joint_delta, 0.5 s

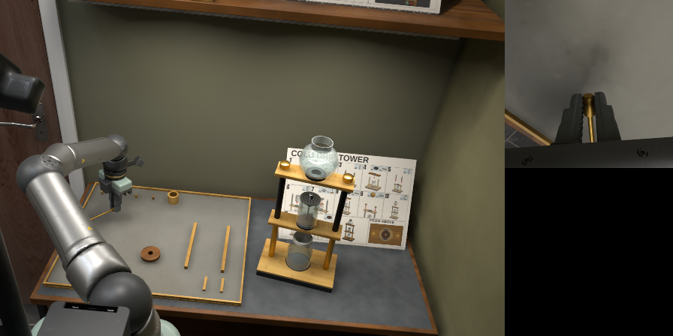R joints -47 78 -60 73 70 71 21, 636 194 848, -7 5 -100, -63 -78 0, 12. Torso joints 586. Base. Camera -553 -210 1910, 81 -2 -59, 4 -100 8

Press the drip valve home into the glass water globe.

R475484485539494469485488 B500500500
